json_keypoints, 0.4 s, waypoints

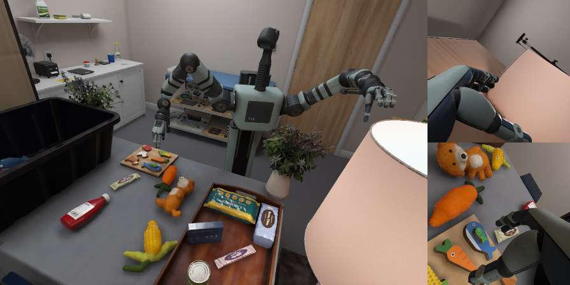R 239 -527 142, 0 0 -100, 98 -21 0, 75, tips 12 -4 105, 20 83 106, 5 83 105, -8 34 56. L 638 197 538, 69 -29 -66, -61 25 -75, 81, tips 13 10 103, 18 -89 104, 3 -89 105, -11 -90 102. Base. Camera 1247 -355 758, -86 9 -51, 5 99 9
{"right": {"points": [239.1, -527.5, 261.8, 192.9, -517.3, 141.8, 285.6, -537.5, 141.9], "thumb": [12.5, -4.4, 104.6], "index": [20.3, 82.9, 105.5], "middle": [5.2, 83.3, 105.5], "ring": [-8.4, 33.5, 55.5]}, "left": {"points": [554.7, 232.3, 617.2, 607.5, 209.8, 500.5, 668.5, 184.3, 576.3], "thumb": [12.6, 10.3, 103.3], "index": [17.7, -89.0, 104.3], "middle": [3.4, -89.5, 105.3], "ring": [-10.6, -90.1, 102.1]}, "base": [0.0, 0.0, 0.000]}

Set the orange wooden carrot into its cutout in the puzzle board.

{"done": true}
